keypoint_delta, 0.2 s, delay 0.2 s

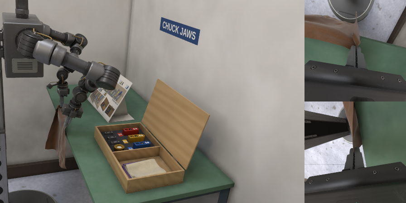R -404 818 1636, -34 94 3, 86 30 40, 2. L -501 811 1896, 0 100 -6, -42 5 90, 2. Base. Camera 880, 4 35 93, 99 -12 0

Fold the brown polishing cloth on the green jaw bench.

R521510509513505507506500504 L519509511513500496509500505 B500500500
